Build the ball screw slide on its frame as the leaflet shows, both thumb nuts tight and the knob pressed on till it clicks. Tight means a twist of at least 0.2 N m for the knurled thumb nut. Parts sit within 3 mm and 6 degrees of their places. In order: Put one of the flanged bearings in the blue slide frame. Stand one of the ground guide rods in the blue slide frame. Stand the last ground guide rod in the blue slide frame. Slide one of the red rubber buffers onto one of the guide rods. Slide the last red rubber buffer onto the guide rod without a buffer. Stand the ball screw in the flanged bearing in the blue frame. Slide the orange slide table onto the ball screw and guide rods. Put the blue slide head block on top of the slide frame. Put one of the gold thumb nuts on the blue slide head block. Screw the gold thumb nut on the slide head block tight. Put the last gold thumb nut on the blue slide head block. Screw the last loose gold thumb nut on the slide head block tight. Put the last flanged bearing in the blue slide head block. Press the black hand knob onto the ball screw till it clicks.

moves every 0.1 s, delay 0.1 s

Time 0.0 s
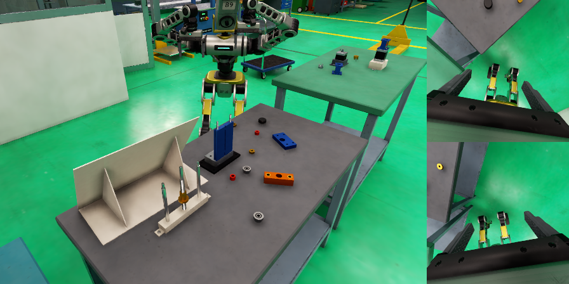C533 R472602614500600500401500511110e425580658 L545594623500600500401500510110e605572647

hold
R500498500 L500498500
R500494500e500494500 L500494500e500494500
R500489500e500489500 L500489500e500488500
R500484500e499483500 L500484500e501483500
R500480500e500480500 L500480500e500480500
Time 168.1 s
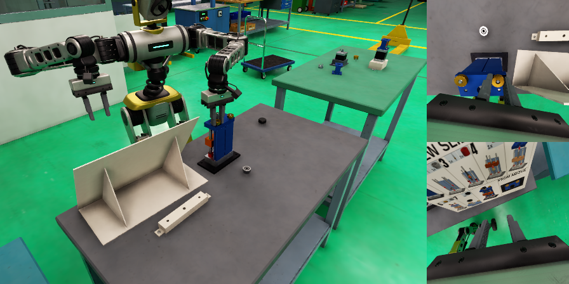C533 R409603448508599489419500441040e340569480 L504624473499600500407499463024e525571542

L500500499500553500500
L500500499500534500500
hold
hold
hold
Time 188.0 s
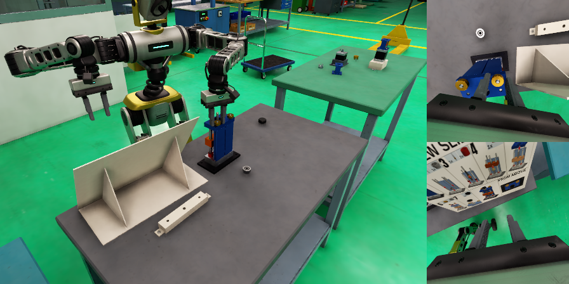C533 R409603448508599489419500441040e340570480 L504624473499600500422500437033e525571542

L500500500500440500500
L500500500500440500500
L500500500500439500500
L500500500500439500500
L500500500500439500500
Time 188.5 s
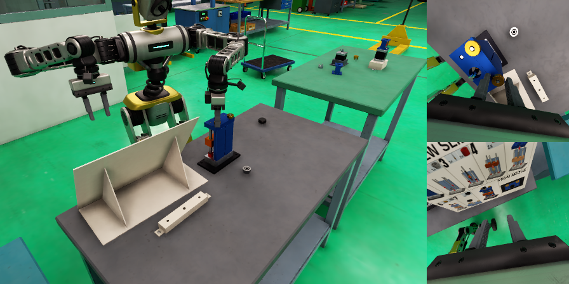C533 R409603448508599489419500441040e340570480 L504624473499600500523500403033e525571542

L500500500500440500500e500494500
L500499500500440500500
L500499500500439500500
L500500500500439500500
L500500500500440500500
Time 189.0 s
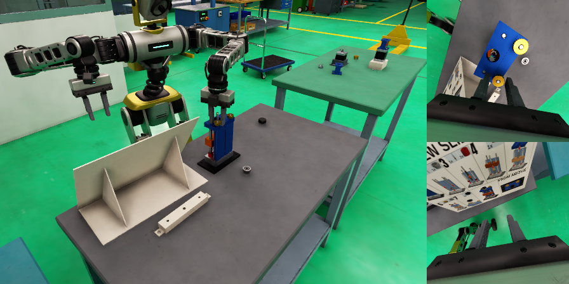C533 R409603448508599489419500441040e340569480 L504624473500600500598500478033e525569542

L500500500500440500500
L500500500500439500500
L500500500500439500500
L500500500500440500500
L500500500500440500500
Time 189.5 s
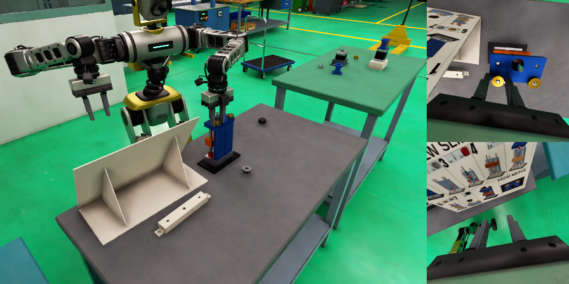C533 R409603448508599489419500441040e340569480 L504624473500600500563500578033e525568542

L500500500500439500500
L500500499500439500500
L500500499500440500500
L500501500500444500500
L500500500500464500500
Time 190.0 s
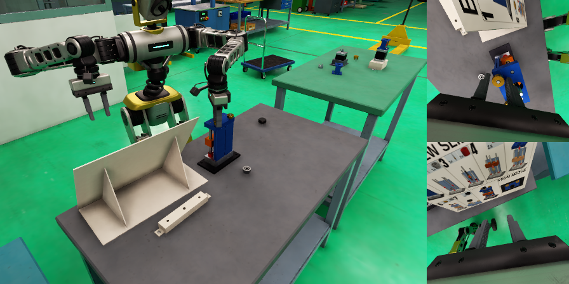C533 R409603448508599489419500441040e340569480 L504624472501600500459500591033e525567542

L500500500500486500500
hold
hold
L500500500500508500479
L500500500500519500500
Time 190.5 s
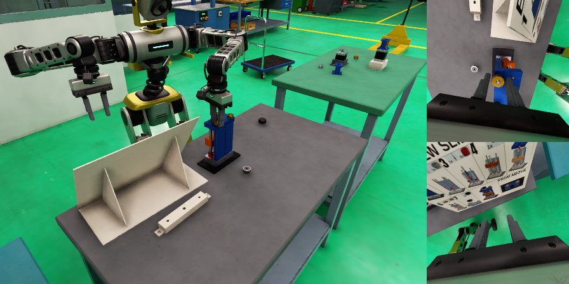C533 R409603448508599489419500441040e340569480 L504624472501600500441500580032e524567542

L500500499500535500500
L501500500500550500500
L501500500500557500500
L501500499500558500500
L501500499500558500500
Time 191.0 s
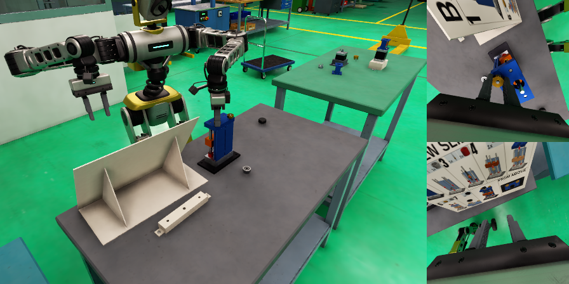C533 R408603448508599489419500441040e340569480 L503624473500600500516500599023e525568542

L500500499500559499500
L500500499500559499500
L500500499500558500500
L500500498500558500500
L500500498500559500500
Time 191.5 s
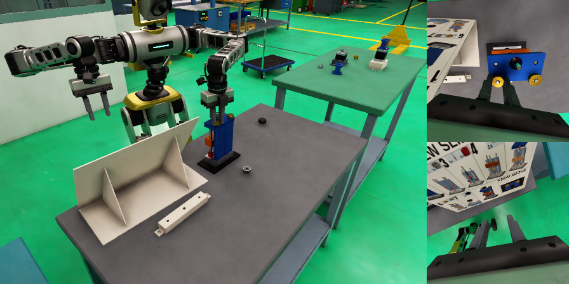C533 R409603448508599489419500441040e340569480 L504624473500600500594500533023e525569542

L500500498500559500500
L500500498500558500500
L499500498499558500500
L499500498499559500500
L499500499500559500500
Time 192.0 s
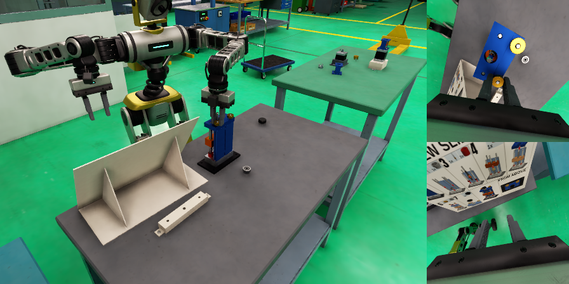C533 R409603448508599489419500441040e340569480 L504624473500600500574500433022e525570542

L499500499500559500500
L499500499500559500500
L498499499500555500500
L498499499500534500500
L498499500500513500500
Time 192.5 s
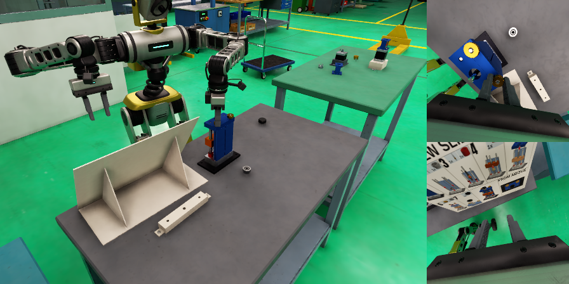C533 R409603448508599489419500441040e340569480 L504624473500600500482500402022e525570542

hold
hold
L498499500500511500500
L498499500500519500500
L498499500500514501500
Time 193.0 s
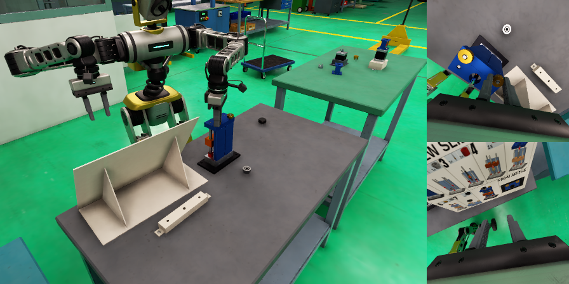C533 R409603448508599489419500441040e340569480 L504624473500600500469500405022e525570542

L499499500500506501500
hold
hold
L499499500500501500523
hold
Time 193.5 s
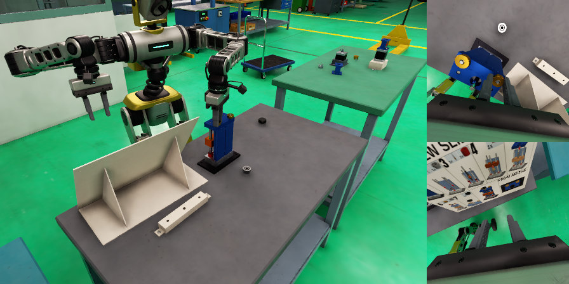C533 R409603448508599489419500441040e340569480 L504624473500600500461500408034e525570542

hold
hold
L501499500
L501490500500498500500
L502480501499495500500
L505475503499486499500
